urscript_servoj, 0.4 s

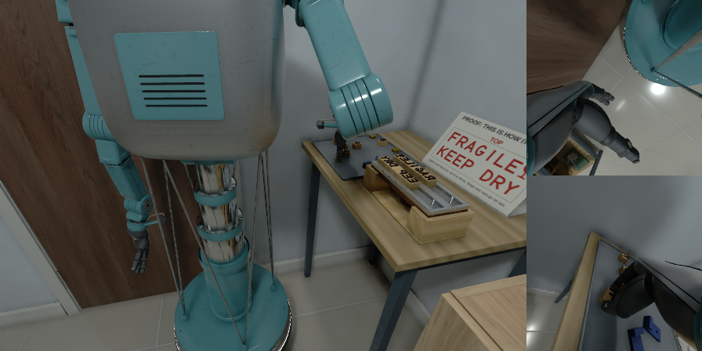R joints -48 15 21 123 27 -40 -1, 199 -382 834, 0 0 -100, 99 -14 0, 12, tips 15 27 124, 15 65 125, 7 44 66. L joints -10 5 -8 24 -6 -32 28, -74 279 542, -82 -3 -57, -54 -29 79, 96, tips 15 12 123, 21 -106 124, 4 -106 125. Torso joints 417. Base. Camera -648 -204 1268, 85 8 -52, 8 -100 -3
servoj([-0.8338, 0.2635, 0.3721, 2.1545, 0.4730, -0.7058, -0.0153]) # right
rq_move(222) # right
set_thumb([0.015, 0.027, 0.124]) # right
set_index([0.015, 0.065, 0.125]) # right
set_middle([0.007, 0.044, 0.066]) # right
servoj([-0.1697, 0.0789, -0.1482, 0.4248, -0.1109, -0.5506, 0.4884]) # left
rq_move(0) # left
set_thumb([0.015, 0.012, 0.123]) # left
set_index([0.021, -0.106, 0.124]) # left
set_middle([0.004, -0.106, 0.125]) # left
set_torso([0.417])
set_base([0.000, 0.000, 0.0000])

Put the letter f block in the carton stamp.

servoj([-0.9643, 0.2166, 0.5227, 2.3519, 0.5074, -0.8022, 0.0803]) # right
rq_move(255) # right
set_thumb([0.016, 0.041, 0.120]) # right
set_index([0.017, 0.052, 0.122]) # right
set_middle([0.007, 0.045, 0.063]) # right
